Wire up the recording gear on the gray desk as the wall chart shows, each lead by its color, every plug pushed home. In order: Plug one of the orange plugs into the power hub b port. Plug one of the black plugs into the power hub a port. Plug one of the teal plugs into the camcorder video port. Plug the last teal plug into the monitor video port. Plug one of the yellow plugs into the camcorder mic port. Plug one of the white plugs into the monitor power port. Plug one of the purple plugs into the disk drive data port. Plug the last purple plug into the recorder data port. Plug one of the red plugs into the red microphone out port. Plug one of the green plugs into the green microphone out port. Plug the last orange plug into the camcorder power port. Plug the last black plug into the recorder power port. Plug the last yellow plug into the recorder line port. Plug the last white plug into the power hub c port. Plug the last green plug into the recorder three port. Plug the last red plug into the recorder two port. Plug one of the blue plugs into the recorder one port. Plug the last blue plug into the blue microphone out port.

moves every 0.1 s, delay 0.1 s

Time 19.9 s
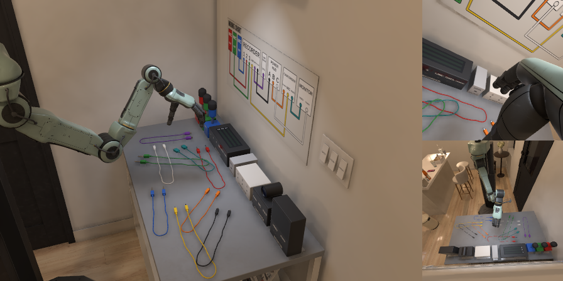C531 R470704622501600500600499505115t519487648i527625649m505626650r484626645e395709577

hold
Rm500498500
Ri497500500m500477498r500488501
Ri495500500m501448482r500451492
Ri493500499m502436455r502430465
Rm502454450r503441438
Rm502481465r504473445
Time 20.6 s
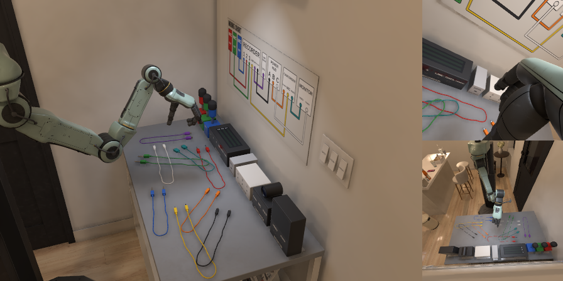C531 R470704622500600500600500505086t519487647i521622649m506562618r484562623e395709577

hold
Rm500498492r500500491
Rm500499494
B505500500
B517500500
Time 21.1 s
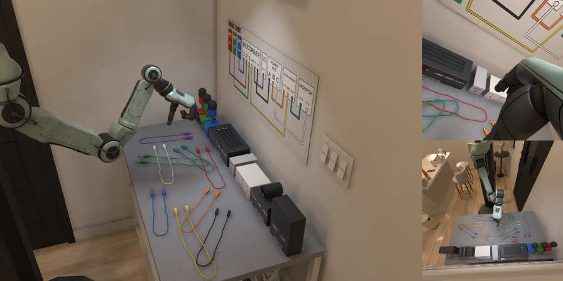C531 R470704622501600500600499505081t520487647i520621650m508552590r487548580e395709577

B530500500
B537500500
B536500500
B527500500
B513500500
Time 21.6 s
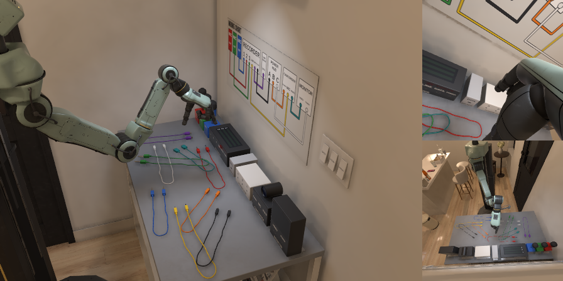C531 R488705622500600500600500505081t520487647i520621650m508552590r487548580e410709578

hold
hold
hold
hold
R503504497501501500500t500501500i500499500
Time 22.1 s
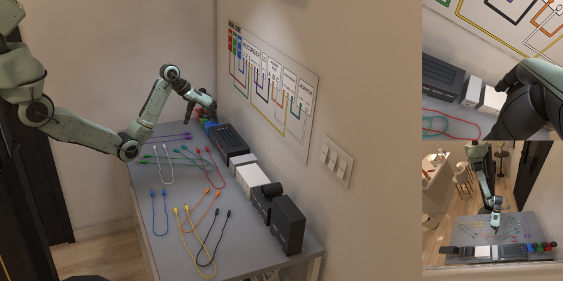C531 R488704622501600500600499505081t520487647i520621650m508552590r487548580e413709578

R501507494503502500500t500504501i500496500
R502513489505504499500t500508501i500494500
R506520483507505498500t500510501i500494499
R508526479508506498500t500511500
R509528477509507498500t500510500
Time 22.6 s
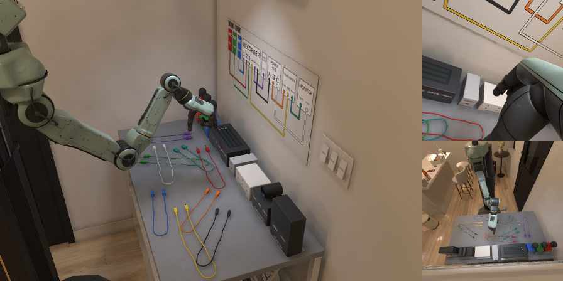C531 R491712617503600509600498498065t520497649i520609652m508552590r487548580e411715572

R508529478510507498500t500510500i500498499
R507529477510507498500t500511500i500494500
R507529477509508498500t500511500i500490500
R507529476509508498500t500511500i500489500
R507530476510507498500t500510500i500490500
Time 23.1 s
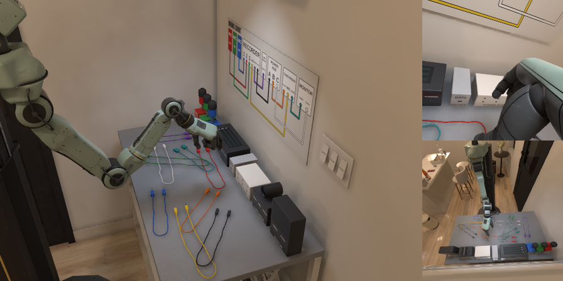C531 R495728605508596526598496483044t520513649i520601650m508552590r487548580e402726558

R508530477510507498500t500510500i500490500
R508530477510508498500t500509500i500490500
R508530477509508498500t500509500i500489500
R508530477509508498500t500508500i500494500
R507528478510508498500t500503500i500494500
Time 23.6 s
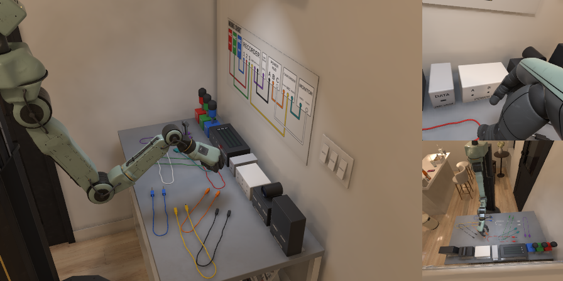C531 R500742594515590540595497470024t520527649i520586650m508552589r487548580e391734546

R506526480509507498500t500499500i500497500
R506523483507506498500t500504499i500492499m500500499r500500499
R504517488505504499500t500502500i500499500m500501500r499500500
R502510493503503499500r500500501
R501505497m500500501r500500501
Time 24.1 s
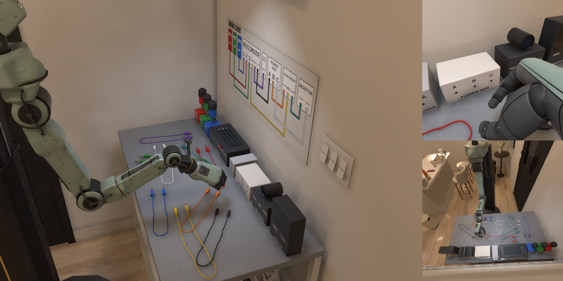C531 R503755584523583551591500459014t520532648i520578650m508552589r487548579e383738539

hold
hold
R500502500
R500505500
R499510500
R499514500
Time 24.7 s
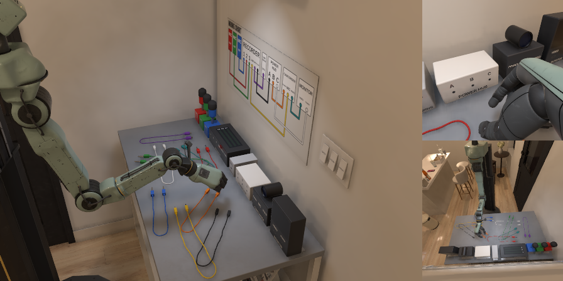C531 R504757583524582552591500458016t520532649i520581650m508552590r487548580e382738538

R499517499
R499519499500500499500
R500518499
R500516500
R500511500
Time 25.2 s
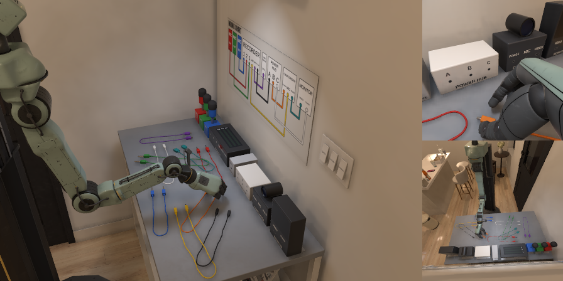C531 R503767583525582552591499458016t520532649i520581650m508552590r487548580e380739538

R499507500
hold
hold
hold
hold
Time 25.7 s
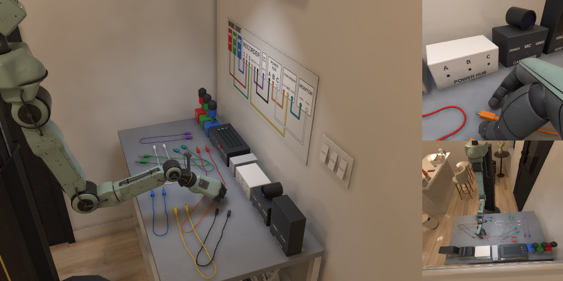C531 R503770583525582552591499458016t520532649i520581650m508552590r487548580e379739537

R500500500
R500501500
R500502500
R500502500
R500502500
R500503499
R500500500
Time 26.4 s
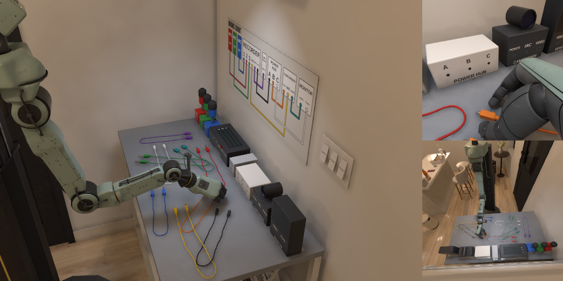C531 R503771583525582552591499458016t520532649i520581650m508552590r487548580e379739537

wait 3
Rt499500500
hold
Rt499502500i500497500
Rt499506500i500493500
Rt500506500
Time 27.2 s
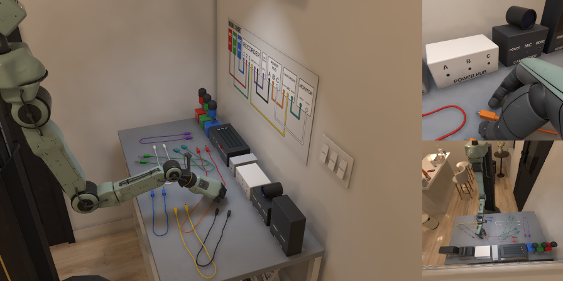C531 R503771583525582552591499458014t520532649i521579651m508552590r487548580e379739537

Rt500505500i501493500
Rt500505500i501493500
Rt500505500i501493500
Rt500505500i501493500
Rt499501500
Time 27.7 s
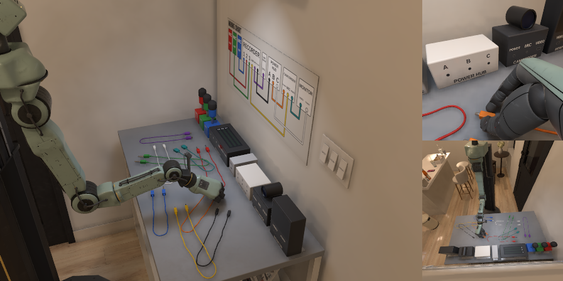C531 R503771583525582552591499458002t520540649i522569651m508552590r487548580e379739537

Rt500508498i501491497m500500499r500500498
Rt501515495i503485494m500499496r500500496
Rt501512496i502490496
Rt500510497i501492497m500500496r500500496
Rt500509497m500500496r500500497
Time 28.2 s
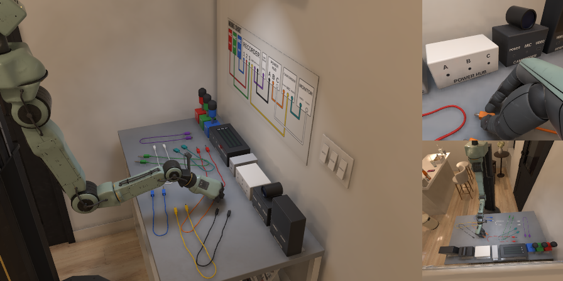C531 R503771583525582552591499458000t520541649i523567651m508551586r487548576e379739537

Rm500500496r500500497
Rm500500496r500501497
hold
R500498500t501509498m500500496r500501497
R500496500
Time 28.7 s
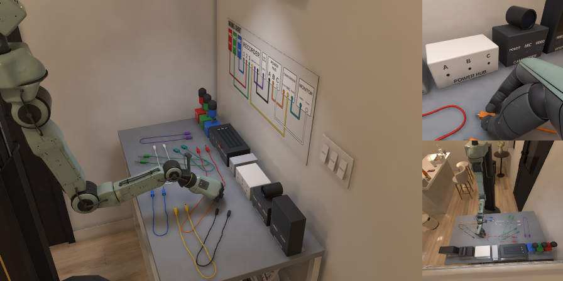C531 R503771583525582552591499458000t520541649i522567651m508552581r487549572e379739537

R501492500m500501497r500501497
R501490500
R502490501500503500500
R504491502500507500500t502509497m500501498r500501499
R506494503500511500500
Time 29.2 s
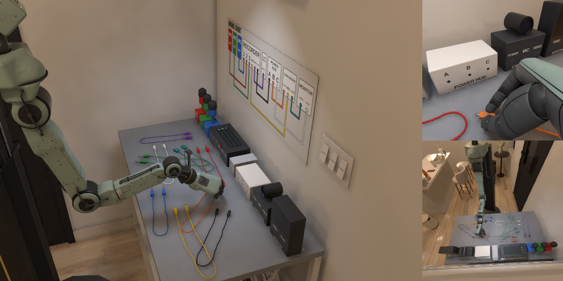C531 R504766583527582551589499455000t519541649i522567651m508553577r487550568e380739538

R507498504500514500500t502510497i501490497m500501499
R508499504500515499500
R509498504500515499500t502512497i502489496
R508499504500515500500t502514496i502487495
R509499504500515500500t503516495i503485494
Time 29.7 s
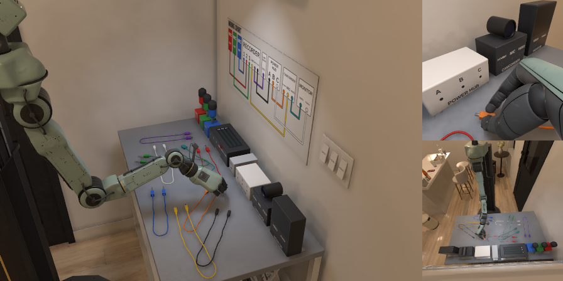C531 R509765585540581542574499432000t520541649i522567650m508554576r486551568e384737543

R509500504500515500500t503518494i503484494
R509499505500515500500t503520493i503482493
R509499505500515500500
R509499505500515500500
R509499504500515500500
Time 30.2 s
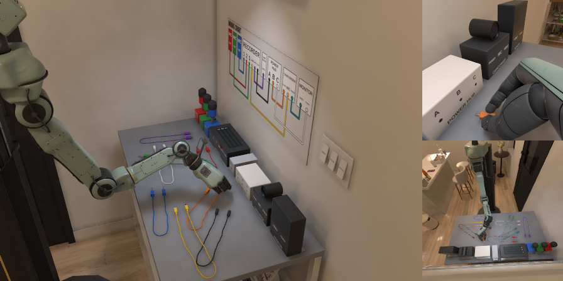C531 R514765586550581531553499415000t519542648i522566650m508554576r486551568e392733551

R508499505500515500500t504517494i503484494
R507498505500514500500t504515495i502486495
R506498504500512500500t504516495i503485494
R505499502500508500500
R504500501500505500500t503513496i502488496
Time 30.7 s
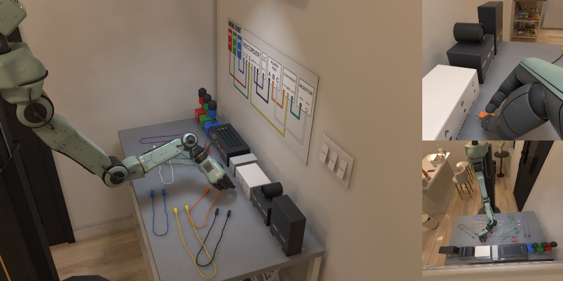C531 R519764588557580516527499404000t520542648i522566650m508554576r486551568e402726560

hold
hold
hold
Rt500509497i502490496
Rt500511496i502489495
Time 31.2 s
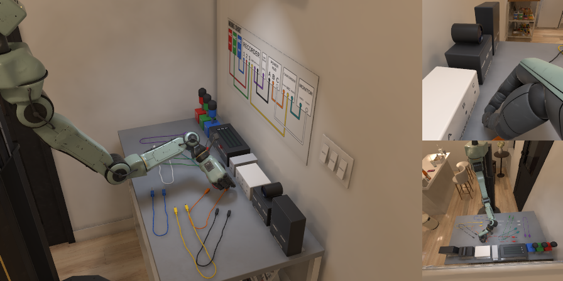C531 R520764588558580514524499403000t521547647i523561649m508554576r486551568e404724562

Rt498497502i499502502m500498514r500497512
Rt499500502i500498501m500498510r500498509
Rt499497502i499503502m500500507
Rt500486503i498518503m500501504r500500504
Rt499465503i496545503
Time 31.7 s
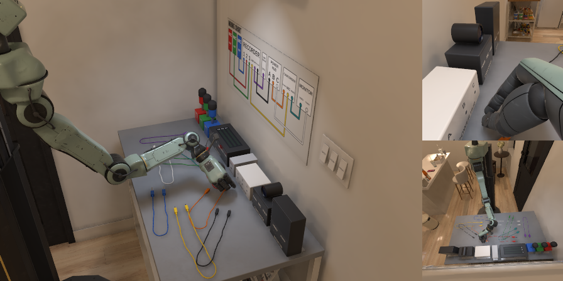C531 R520764588558580514524500403000t519545649i522562650m508552586r487549577e404724562

Rt501456501i498557498
Rt501461497
Rt501473495
Ri500509497
hold
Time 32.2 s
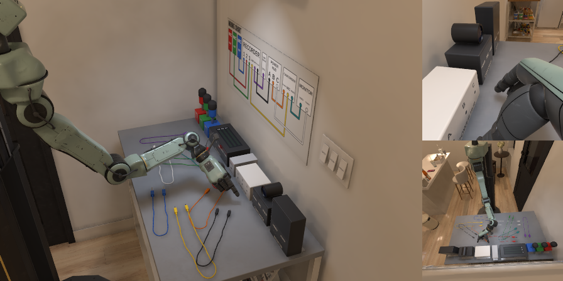C531 R520764588558581514524499403077t520491649i520620650m508553590r487549580e404724562

hold
R500500500499499500500t500506501i500499500
R499500501499497501500t500510501i500496500
R498500501499495501500t500512501i500494500
R498500501499493501500t499511500i499495499
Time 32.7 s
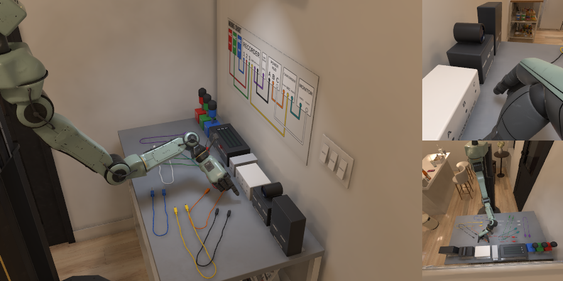C531 R520764589556581515527499404069t520495649i520613652m508553590r487549580e403724562

R498500501499491502500t499510500
R498500501498490502500t500510500
R498501501498490502500t500509497i500498499
R498500502498490502500t500510489i500493499
R498500502498490503500t501510484i500491496
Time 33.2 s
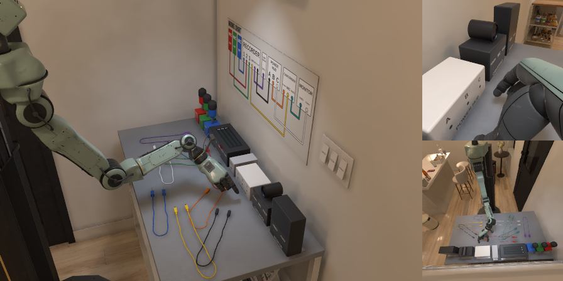C531 R518765590550584522544497410050t520512647i519608650m508553590r487549580e400727558

R498501502498490503500t502507486i501490491
R498501502499490502500t502506490i502491487
R498501502498490502500t501507495i502491484
R499500502498489502500t501509497i502492489
R498501502499489502500t500510499i501491495
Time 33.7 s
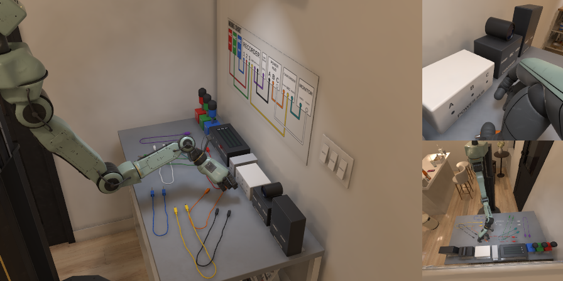C531 R517765591542587527559496419030t522524630i521591636m508553590r487549580e398729555

R498501502499490502500i501491499
R498500502498490502500t500503500i501495500
R498500502498490502500t500499500i500495500
R498501502498490503500t500499500i500497500
R498501502498490503500t500501500
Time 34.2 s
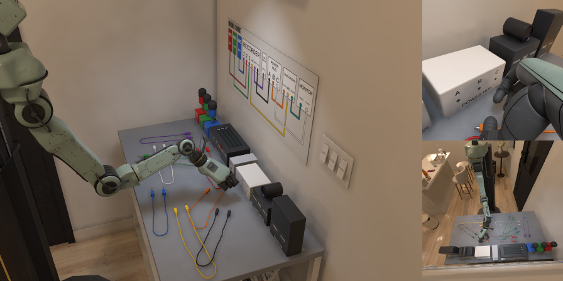C531 R515765593532589531574496433015t522533629i523581630m508553590r487549580e396731552

R499500502498490502500t500500499i500498499r500500499
R499501502498490502500t501504498i501495498m500500498r500500497
R498501502499490502500t500502500i500500501m500499500r500500499
R498500502499491502500t500502500i500498500m500500499
R499500502499492502500t500500501i500502501m500500501r500500502
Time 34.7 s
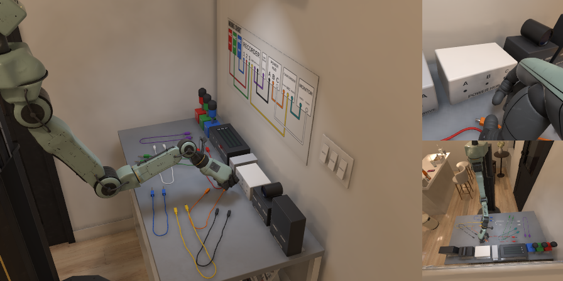C531 R514766594521592533587498451011t522535628i524576630m508552589r487549578e397731550

R499500502499494502500r500500501
R499501501499497501500i500502500
R500501500500499500500
hold
hold
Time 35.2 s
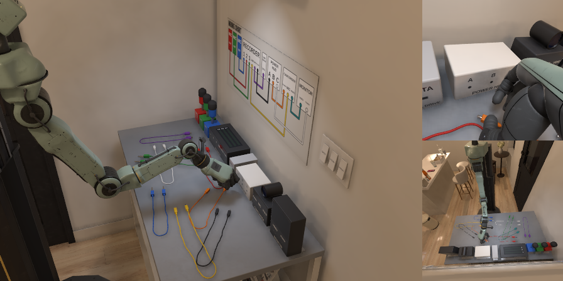C531 R513767595517593533591499458011t522535629i524578630m508552589r487549580e398731549

hold
R500501500t500501500
R500503500t500503499i500497499m500500499r500500499
R500506500499500501500t500501500i500499500m499500500r500499500
R500509500t500501500i500499500r500499500
R501510500499499500500t500505499i500496499m500500498r500500498
R501512499499499500500t501508497i501492497m501500496r500500496
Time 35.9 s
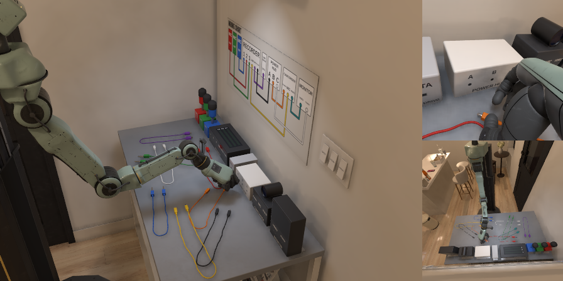C531 R513769595516593533591500457009t522537628i524577630m507552589r487548580e398731549

R501511499t500499500i500500501m500500501r500501501
R501510500499500501500
R501507501
R500504501m500500501r500500501
hold
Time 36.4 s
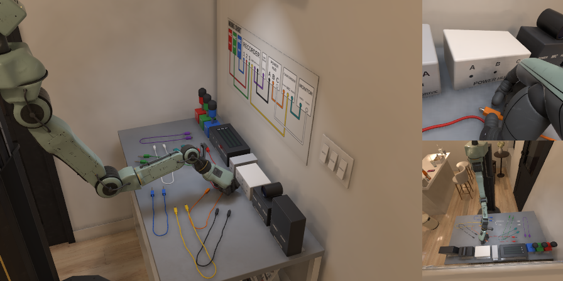C531 R514775595514594531591500458008t522537628i524575631m508552589r487549580e398730550

hold
hold
hold
R500501500
R500502500
hold
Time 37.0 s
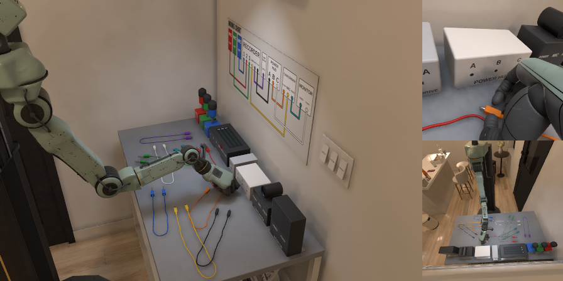C531 R514776595514594531591500458008t522537628i524576631m508552590r487549580e398730550

R500501500
R501502500t500500501
R501503500
R500500500
hold
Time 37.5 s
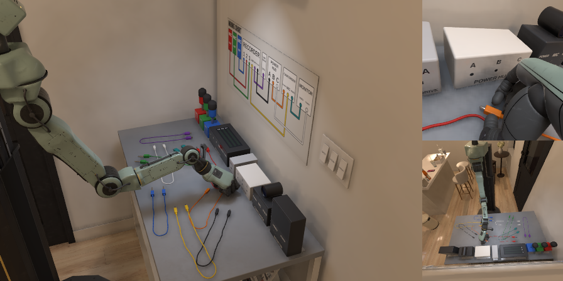C531 R514776595514594531591500458009t522537628i524576631m508552590r487549580e398730550

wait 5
Rt499499500
hold
hold
R500501500
hold
hold
hold
Rt500502501i500497500
Rt500504500i500495500
Rt500504500i501495500
R501502500i501495500
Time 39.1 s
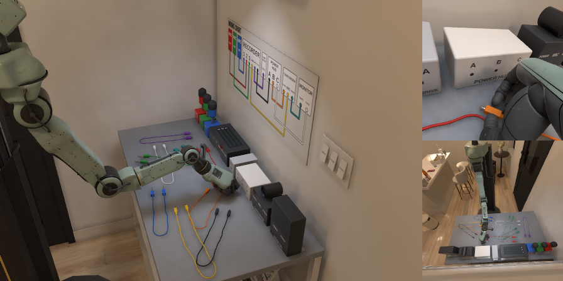C531 R514776595514594531591500458006t522538629i524573631m508552590r487549580e398730550

Ri501495500
R501501500t499502500i500495500
Rt500499500i500499499
Rt500502499i500497498m500500499r500500499
Rt500505498i501494497m500500496r500500496
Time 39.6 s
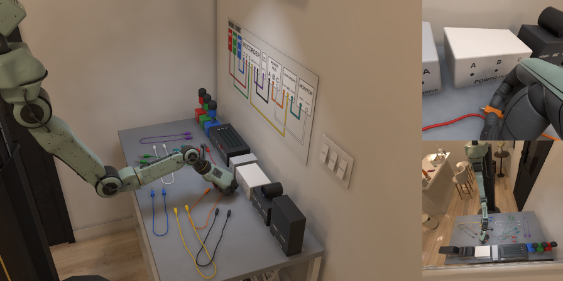C531 R514776595514594531591500458002t522539629i524568631m508552590r487549580e398730550

Rt500507498i501493497
Rm500500496r500500496
Rm500500496r500500497
Rm500500496r500500497
Rm500500496r500500497
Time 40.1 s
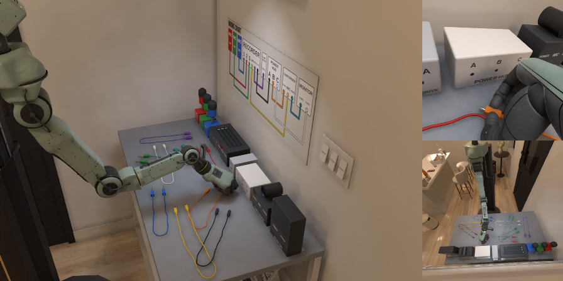C531 R514776595514594531591500458000t522540628i525566631m508552585r487549575e398730550

Rm500500496r500501497
hold
Rm500500497r500501497
hold
Ri501494497m500501498r500501497
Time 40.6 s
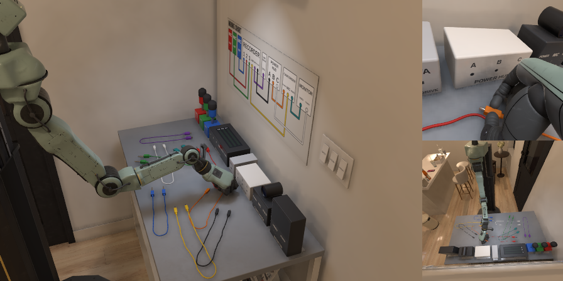C531 R514776595514594531591500458000t522540628i525566631m508552578r487550571e398730550

hold
hold
hold
R500499500
R500497500
R501494500
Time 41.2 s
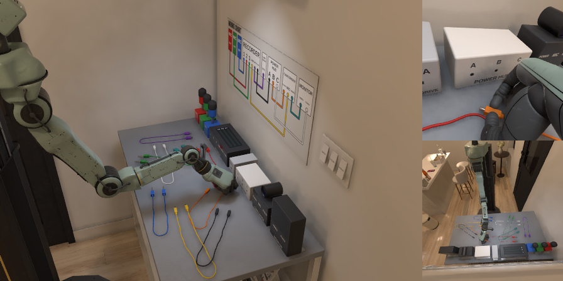C531 R514776595514594531591500458001t522540628i525566631m508553577r487551568e398730550

R501491500
R501490499500501500500
R501491498500503500500
R502493498500507499500
R504495498500512499500
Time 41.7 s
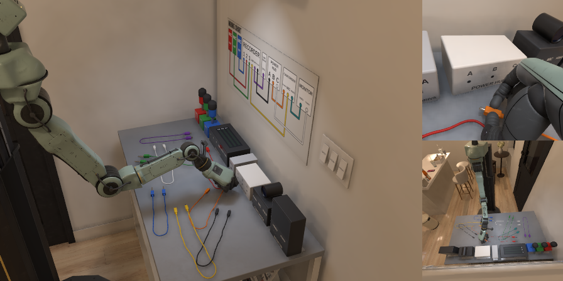C531 R514771594516594531589500455000t522540628i525567631m508553577r487551568e399730550

R505497498499515499500
R504498497499515499500
R504500497500515499500
R505499497500515498500
R505499497499515499500
